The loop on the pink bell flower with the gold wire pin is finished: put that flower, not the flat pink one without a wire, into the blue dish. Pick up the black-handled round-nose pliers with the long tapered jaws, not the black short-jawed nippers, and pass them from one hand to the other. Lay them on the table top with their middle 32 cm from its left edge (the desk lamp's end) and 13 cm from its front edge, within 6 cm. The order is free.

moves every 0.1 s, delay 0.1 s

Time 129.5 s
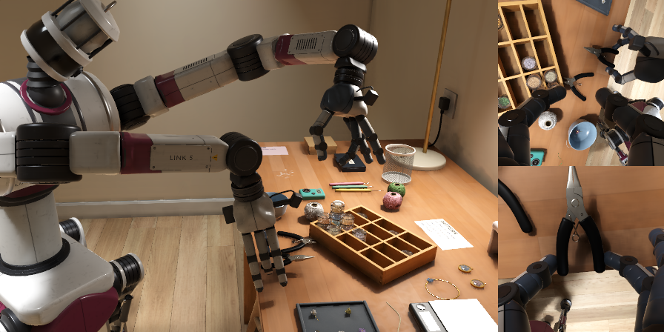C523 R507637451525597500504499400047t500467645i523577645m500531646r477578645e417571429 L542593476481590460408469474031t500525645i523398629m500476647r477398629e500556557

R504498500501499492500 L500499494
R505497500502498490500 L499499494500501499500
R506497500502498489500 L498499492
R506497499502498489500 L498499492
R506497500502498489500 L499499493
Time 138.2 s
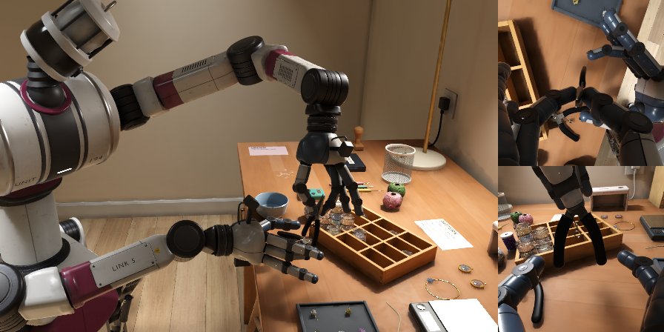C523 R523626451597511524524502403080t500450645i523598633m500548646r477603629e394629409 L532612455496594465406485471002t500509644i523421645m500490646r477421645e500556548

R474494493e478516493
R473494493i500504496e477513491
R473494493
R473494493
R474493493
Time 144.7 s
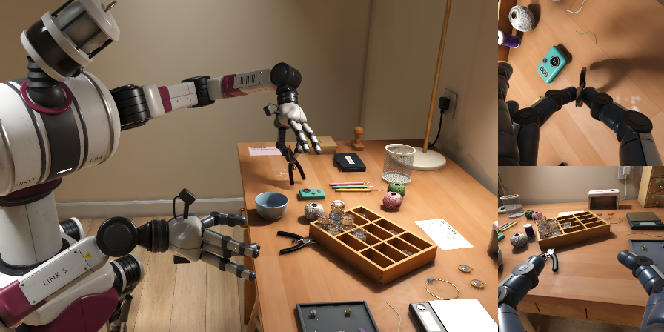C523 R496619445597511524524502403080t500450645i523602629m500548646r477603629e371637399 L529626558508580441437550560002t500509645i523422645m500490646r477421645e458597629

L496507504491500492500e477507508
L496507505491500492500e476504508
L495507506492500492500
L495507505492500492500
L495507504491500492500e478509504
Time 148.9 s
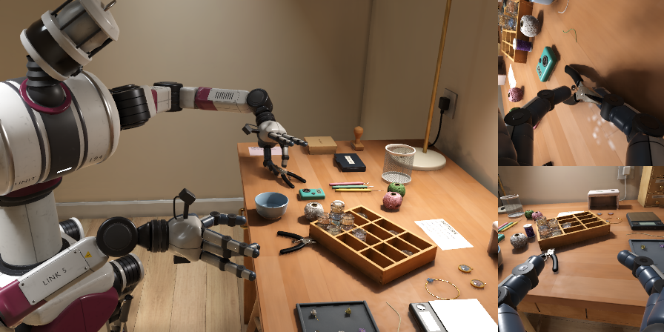C523 R496619445597511524524502403080t500450645i523602629m500548646r477603629e371636399 L522637565524559423452576543021t500521645i523400631m500482647r477398629e433602636

L492499507504500504500
L492499509503500503500
L491499510
L491500510
L492500509
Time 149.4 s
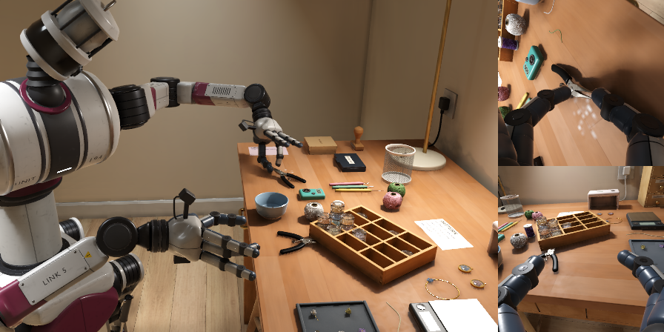C523 R496619445597511524524502403080t500450645i523602629m500548646r477603629e371636399 L518637570521565427448571548021t500521645i523400631m500482647r477398629e430599637

L493500507
L495500505
L497500503
hold
hold
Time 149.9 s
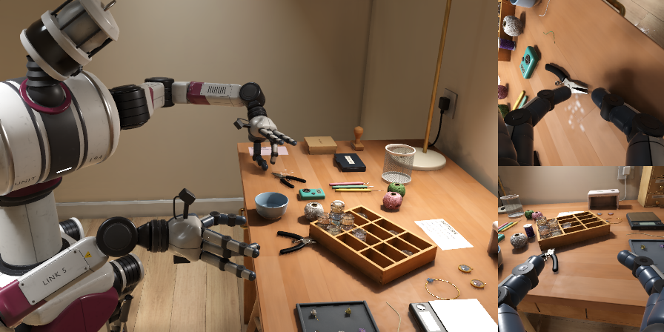C523 R496619445597511524524502403080t500450645i523602629m500548646r477603629e371636399 L515637573521565427448571548021t500521645i523400631m500482647r477398629e426599638

L500496500501500501500t500504500m500495500
L499491500t500512500m500487500
L499485499501501501500t500520500m500479500
L499480500501500502500t500526500m500474500
L498476500502500502500t500523500m500478500
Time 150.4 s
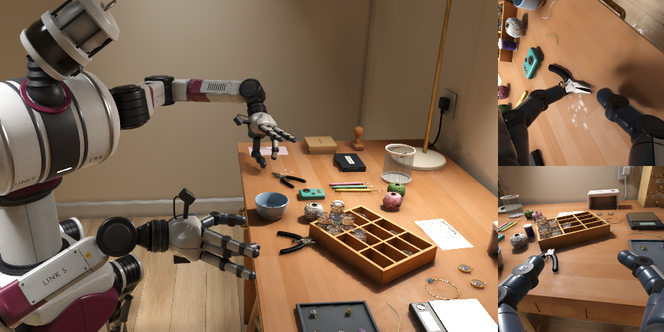C523 R496619445597511524524502403080t500450645i523602629m500548646r477603629e371636399 L514632573520566428447569549048t500533645i523400631m500467647r477398629e427596638

L497474500502500502500e503494500
L497473499502500502500
L498473499502500502500
L497472499502501502500
L496472499502500502500
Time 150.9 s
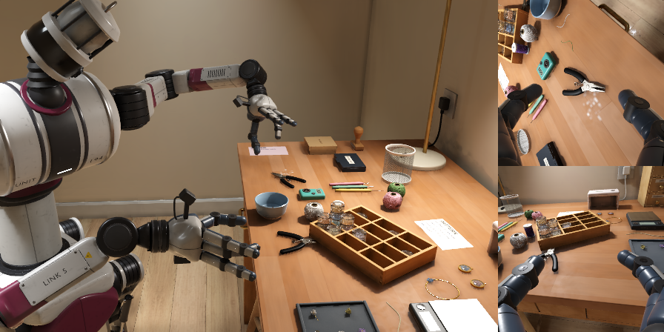C523 R496619445597510524524502403080t500450645i523602629m500548646r477603629e371637399 L513618573518570431444565552084t500552645i523400631m500449647r477398629e430592638

L497471499502500502500
L498471499501500502500
L498474499501501502500
L498478500501500502500
L498484499501500502500
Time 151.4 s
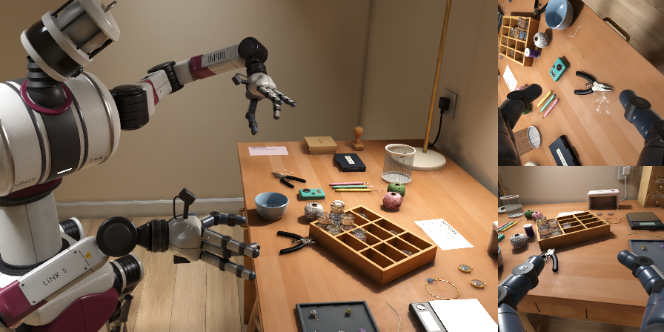C523 R496619445597511524524502403080t500450645i523602629m500548646r477603629e371637399 L511604573515573433442561554085t500552645i523400631m500449647r477398629e433587638

L499489499
L500494500
hold
L500500500
hold
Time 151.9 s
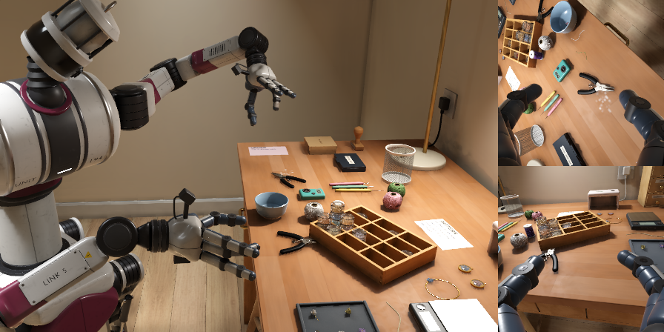C523 R496619445597511524524502403080t500450645i523602629m500548646r477603629e371637399 L511599573514574434441560554085t500552645i523400631m500449647r477398629e435585637

hold
hold
hold
hold
hold
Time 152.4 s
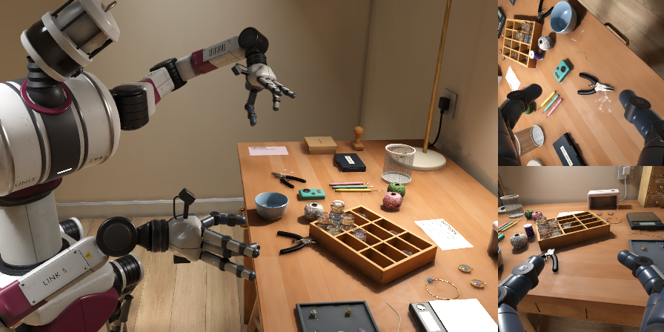C523 R496619445597511524524502403080t500450645i523602629m500548646r477603629e371637399 L511599573514574434441560554085t500552645i523400631m500449647r477398629e435585637

hold
hold
hold
hold
hold
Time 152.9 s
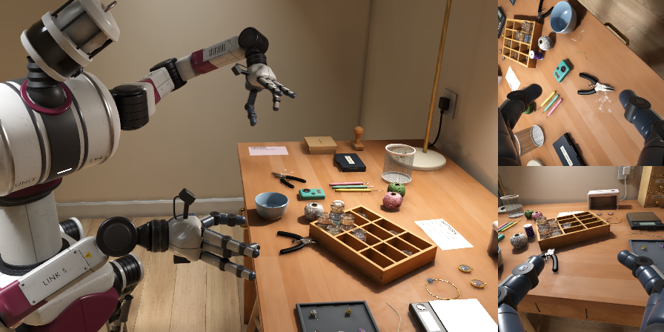C523 R496619445597511524524502403080t500450645i523602629m500548646r477603629e371637399 L511599573514574434441560554085t500552645i523400631m500449647r477398629e435585637

done
